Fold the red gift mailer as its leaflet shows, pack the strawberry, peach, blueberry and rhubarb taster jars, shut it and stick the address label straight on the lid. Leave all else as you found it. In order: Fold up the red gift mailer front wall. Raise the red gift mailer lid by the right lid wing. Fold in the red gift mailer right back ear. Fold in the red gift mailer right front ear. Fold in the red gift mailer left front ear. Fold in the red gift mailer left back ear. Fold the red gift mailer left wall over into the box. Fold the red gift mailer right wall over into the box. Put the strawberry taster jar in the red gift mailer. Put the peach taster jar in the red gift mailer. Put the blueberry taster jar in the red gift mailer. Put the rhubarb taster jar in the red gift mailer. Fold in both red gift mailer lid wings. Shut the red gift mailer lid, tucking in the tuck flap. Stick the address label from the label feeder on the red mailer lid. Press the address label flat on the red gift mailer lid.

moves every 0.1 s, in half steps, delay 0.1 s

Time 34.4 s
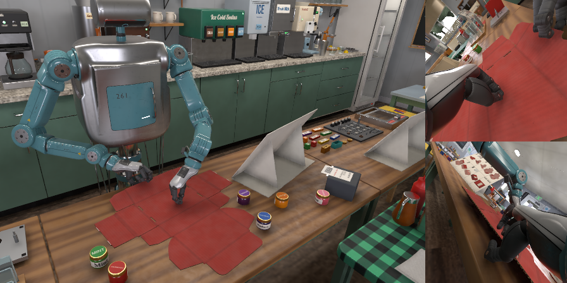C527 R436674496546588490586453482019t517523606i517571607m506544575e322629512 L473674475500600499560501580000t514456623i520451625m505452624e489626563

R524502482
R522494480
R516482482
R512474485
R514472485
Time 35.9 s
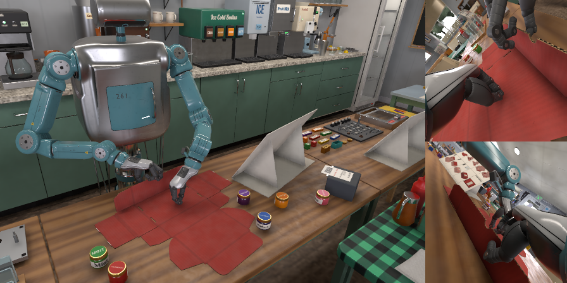C527 R448664485545589490587454482022t517521607i517571607m506544575e333630500 L473674474499600499560501580000t514456623i520451625m505452624e489626563

hold
R505498492500498496500t498505498
R510496481499496490500
R515496473497494486500
R519498472497492486500
R521502474497492486500t499504499
R521504474497494488500
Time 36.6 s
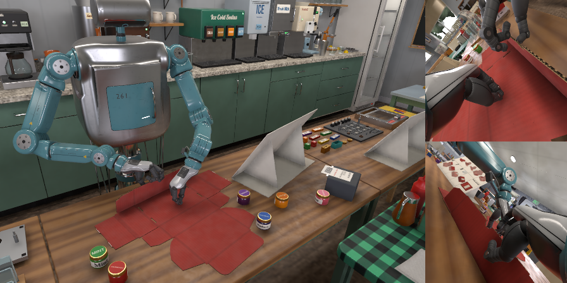C527 R451663481553584492583447486020t517523606i517571607m506544575e334629495 L473674474499600499560501580000t514456623i520451625m505452624e489625563

R518506480t498504499
R511504487
hold
Rt499502500
Rt499501500
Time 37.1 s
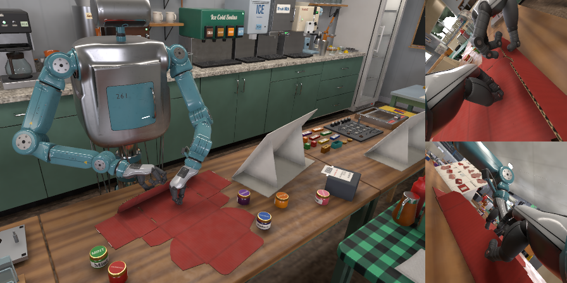C527 R454663478558581492581442489017t516525605i517571607m506544575e336627491 L473674474499600499560501580000t514456623i520451625m505452624e489625563

R498500498t499500501
R487496507
R474492515
R467494523t499499501
R467498527
R471502529t499498500
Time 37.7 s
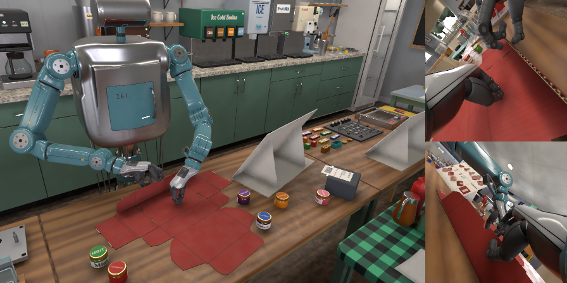C527 R450661481558581492581442489018t516525606i517571607m506544575e331627493 L473674474499600499560501580000t514456623i520451625m505452624e489625563

R473502529
R482502518t501499500
R493500507
hold
hold
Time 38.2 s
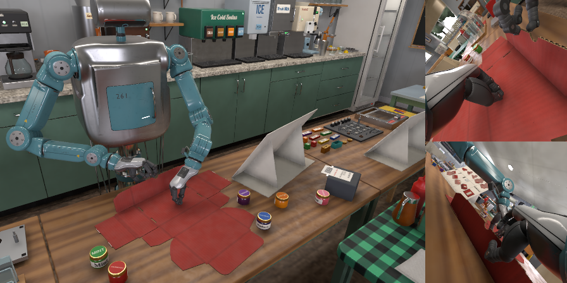C527 R444661486558581492581442489019t517523607i517571607m506544575e326627499 L473674474499600499560501580000t514456623i520451625m505452624e489625563

hold
hold
hold
R502502498
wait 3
R501504490499488494500
R500508478499478488500
R501506468499478490500
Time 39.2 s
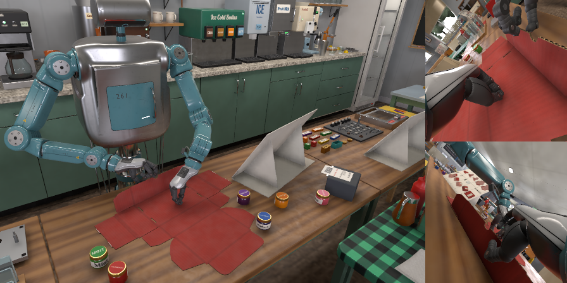C527 R445662485560580494579439494019t517523607i517571607m506544575e326626496 L473674474499600499560501580000t513456623i520451625m505452624e489626563

R506502466501484494500
R515498469
R523500470
R529502475
R529506473
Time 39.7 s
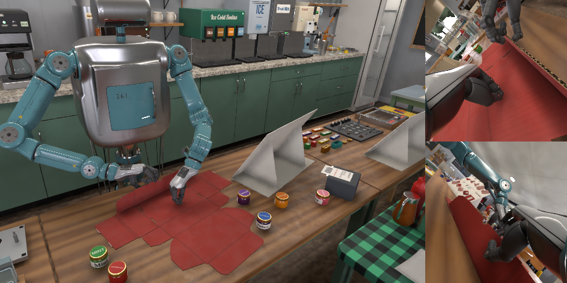C527 R448662478564577500577436501020t518523607i517571607m506544575e331617479 L473674474499600499560501580000t513456623i520451625m505452624e489626563

R527510473
R525514476t498500499
R516510484
Rt497501500
hold
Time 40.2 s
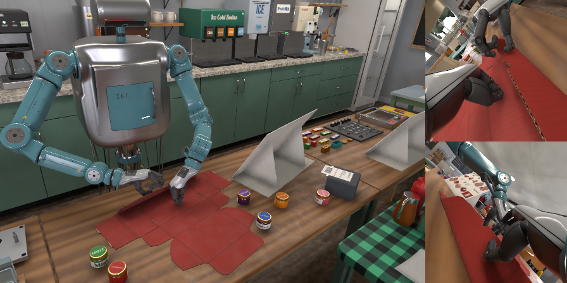C527 R453664473564577501577436500020t519522606i517571607m506544575e338616475 L473674474499600499560501580000t513456623i520451625m505452624e489625563

hold
R491496509t496501500
R478488522
R469488531
R464490532t498500501
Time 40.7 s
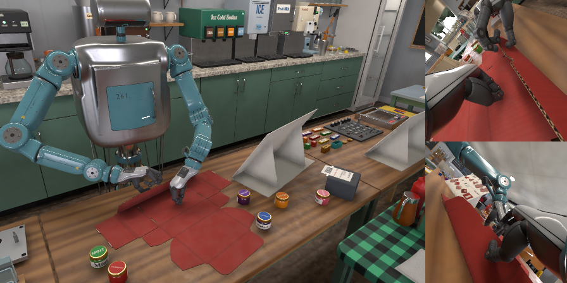C527 R450662476564577500577436501019t516524606i517571607m506544575e335616476 L473674474499600499560501580000t513456623i520451625m505452624e489626563

R466488533
R471482525
R473476505t501500500
R471476485t502500500
R469476473
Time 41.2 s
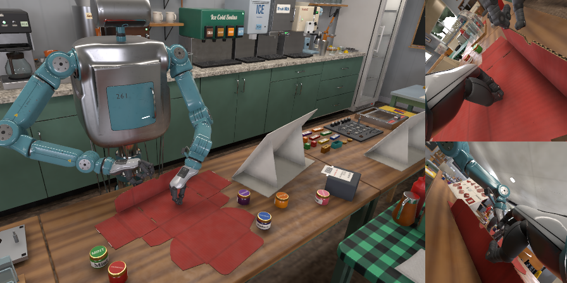C527 R442658481564577500577436501019t515523607i517571607m506544575e325616481 L473674474499600499560501580000t513456623i520451625m505452624e489626563

R469476469
R471476469
R475480471
R484488482
R495496491
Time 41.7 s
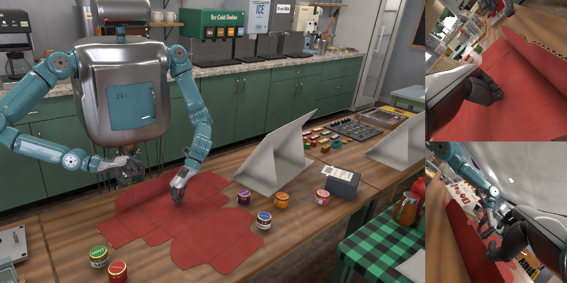C527 R434652474564577500577436501019t516523607i517571607m506544575e319605476 L473674474499600499560501580000t513456623i520451625m505452624e489626563

hold
hold
R500500500
R512500483500500504500
R529502455501500514500
R543502432500500522500
